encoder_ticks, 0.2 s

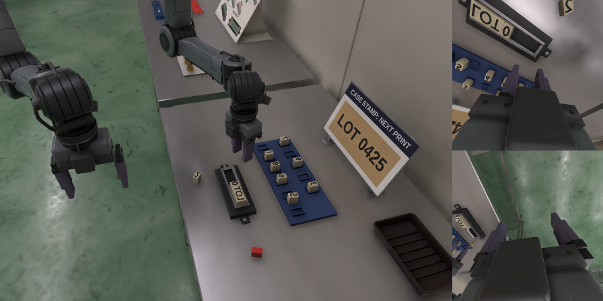R joints 20 -7 -27 91 8 -112 20, 489 -36 207, 0 0 -100, 0 -100 0, 94. L joints -11 -8 21 110 -26 -98 -66, 343 316 83, 0 0 -100, -93 -36 0, 36. Torso joints 622. Base. Camera 1001 94 712, -72 19 -67, 26 97 0
2273,1969,1743,3087,2137,771,2278,94,1923,1957,2292,3301,1754,934,1298,36,622,0,0,2048

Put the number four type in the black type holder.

2273,1969,1743,3087,2137,771,2278,94,1917,1940,2326,3313,1709,934,1203,41,622,0,0,2048
